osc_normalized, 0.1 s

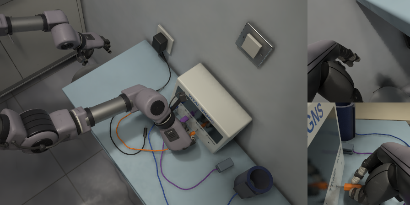R 630 -520 878, 53 -5 -85, -26 -96 -11, 0, tips 15 35 124, 21 55 125, 5 45 63, -12 43 56, -28 40 51. L 594 -12 734, 0 0 -100, -100 0 0, 96, tips 15 12 123, 26 -105 124, 5 -106 125, -16 -106 122, -40 -102 103. Camera 270 -651 1855, 31 27 -91, 79 -61 9

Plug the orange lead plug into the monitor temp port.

[0.004, -0.002, -0.002, 0.000, 0.000, 0.000, 1.00, 0.000, 0.000, 0.000, 0.000, 0.000, 0.000, 0.000, 0.000, 0.000, 0.000, 0.000, 0.000, 0.000, 0.000, 0.000, 0.000, 0.000, 0.000, 0.000, 0.000, 0.000, -1.00, 0.000, 0.000, 0.000, 0.000, 0.000, 0.000, 0.000, 0.000, 0.000, 0.000, 0.000, 0.000, 0.000, 0.000, 0.000]
